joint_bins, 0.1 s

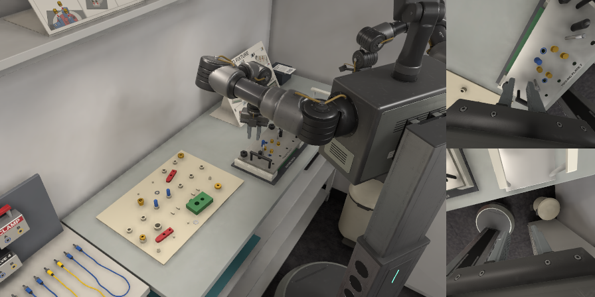R joints 108 37 -116 127 -70 3 -33, 428 -253 200, 0 0 -100, 50 -87 0, 44. L joints 94 28 -111 108 -70 -2 -54, 486 203 127, 0 0 -100, -67 -74 0, 25. Torso joints 853. Base. Camera -552 832 1043, 70 -33 -63, -43 -90 0

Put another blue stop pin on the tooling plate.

129 128 128 128 128 129 128 102 130 140 124 131 130 128 114 53 127 128 128 128
